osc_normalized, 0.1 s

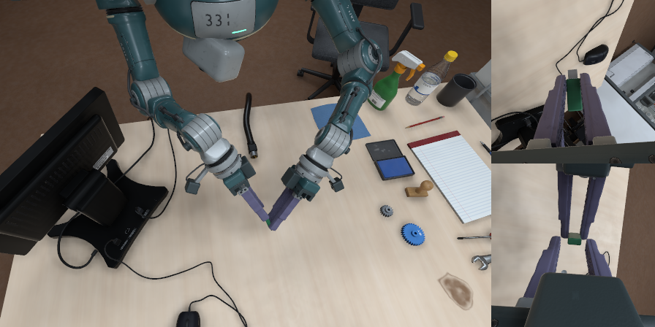R 449 25 187, 47 45 -76, 84 4 55, 31. L 471 51 154, 47 -59 -65, 83 5 55, 17. Camera 625 -62 753, -46 12 -88, 19 98 3

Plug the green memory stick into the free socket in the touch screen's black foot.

[0.009, 0.013, -0.017, 0.000, 0.000, 0.000, 0.23, 0.000, 0.000, 0.000, 0.000, 0.000, 0.000, 1.00]
